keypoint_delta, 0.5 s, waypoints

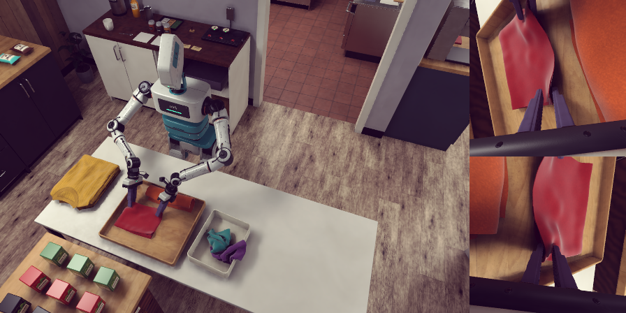R -631 1688 1028, -13 78 -61, -37 -61 -70, 20. L -454 1684 963, -46 81 -37, 39 55 73, 20. Base. Camera 1721, 0 77 64, 100 1 0

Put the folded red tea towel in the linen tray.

R506474528501500501501500501 L546485491500501503500502502 B500500500
